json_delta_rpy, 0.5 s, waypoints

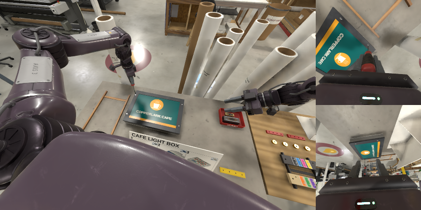R 518 -185 1177, -6 71 -71, -100 -8 1, 47. L 546 405 1099, 0 0 -100, 65 76 0, 29. Base. Head 23 57. Camera 122 28 1628, 49 21 -84, 39 -92 0

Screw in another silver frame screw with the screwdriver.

{"right": {"position": {"x": -0.5, "y": -0.1, "z": -1.7}}, "left": {"position": {"x": -1.8, "y": 0.2, "z": -1.4}, "rotation": {"roll": -0.1, "pitch": 0.0, "yaw": 55.8}, "grip": 0.00}}
